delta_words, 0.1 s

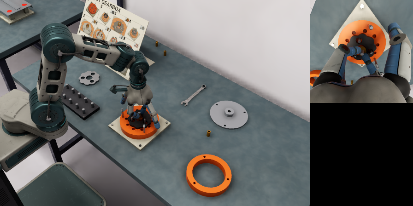R -59 1021 926, 0 100 0, 67 0 74, 10, tips 0 -14 157, 98 0 155, 0 15 158, -98 0 156. Base. Camera 1966, 0 72 69, 100 0 0

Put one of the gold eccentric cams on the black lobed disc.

R down 5 tipaway 0 close 10t500512493i500500500m500481489r500500500
